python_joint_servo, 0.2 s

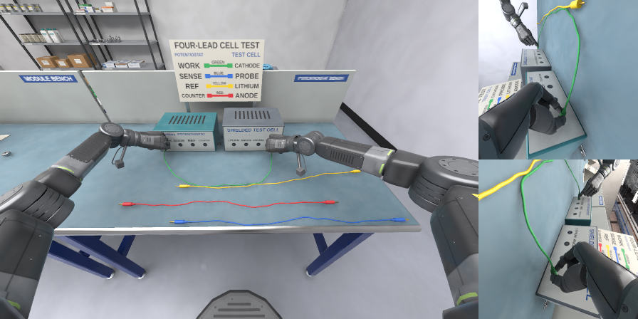R joints 87 38 -100 76 89 -18 -61, 679 -155 52, 73 -9 -68, 12 99 0, 0, tips 16 36 124, 16 57 126, 7 45 62, -10 43 55, -22 42 50. L joints 72 41 -63 43 121 -57 -127, 694 343 53, 71 -4 -71, 5 100 0, 1, tips 15 -34 124, 16 -55 125, 7 -45 62, -11 -43 55, -22 -42 50. Torso joints 279. Base. Head 0 40. Camera 104 1 523, 73 0 -68, 0 -100 0
right.servo_j([1.516, 0.668, -1.751, 1.333, 1.555, -0.314, -1.073])
right.gripper.move(0.000)
right.move_thumb(0.016, 0.036, 0.124)
right.move_index(0.016, 0.057, 0.126)
right.move_middle(0.007, 0.045, 0.062)
right.move_ring(-0.010, 0.043, 0.055)
right.move_little(-0.022, 0.042, 0.050)
left.servo_j([1.265, 0.721, -1.108, 0.745, 2.106, -0.997, -2.224])
left.gripper.move(0.001)
left.move_thumb(0.015, -0.034, 0.124)
left.move_index(0.016, -0.055, 0.125)
left.move_middle(0.007, -0.045, 0.062)
left.move_ring(-0.011, -0.043, 0.055)
left.move_little(-0.022, -0.042, 0.050)
torso.move(0.279)
base.move(0.000, 0.000, 0.000)
head.move(-0.002, 0.699)

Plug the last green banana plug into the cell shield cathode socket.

right.servo_j([1.496, 0.671, -1.716, 1.319, 1.634, -0.334, -1.184])
right.move_thumb(0.018, 0.056, 0.117)
right.move_index(0.019, 0.038, 0.118)
right.move_little(-0.021, 0.041, 0.051)
left.servo_j([1.266, 0.718, -1.108, 0.741, 2.107, -0.999, -2.227])
left.gripper.move(0.000)
left.move_thumb(0.016, -0.053, 0.118)
left.move_index(0.020, -0.035, 0.116)
left.move_middle(0.006, -0.045, 0.062)
left.move_ring(-0.011, -0.044, 0.054)
